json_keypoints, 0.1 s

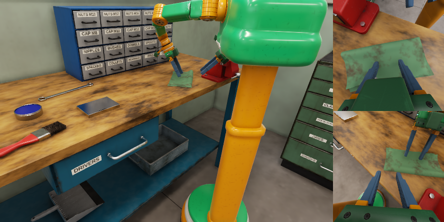R 205 149 970, 7 69 -72, 99 -11 -1, 41. L 321 256 915, -14 -48 -87, -96 27 1, 53. Camera -830 360 1293, 88 -3 -48, -1 -100 4
{"right": {"points": [197.3, 67.1, 1056.9, 175.0, 152.7, 970.2, 235.6, 146.3, 969.7]}, "left": {"points": [338.3, 313.4, 1018.9, 285.8, 265.7, 915.4, 356.3, 246.0, 914.6]}}

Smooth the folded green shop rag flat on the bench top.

{"right": {"points": [194.9, 82.8, 1048.0, 173.6, 168.3, 961.0, 234.1, 161.3, 960.6]}, "left": {"points": [311.9, 321.3, 1034.6, 268.3, 277.9, 926.8, 329.5, 262.8, 926.6]}}
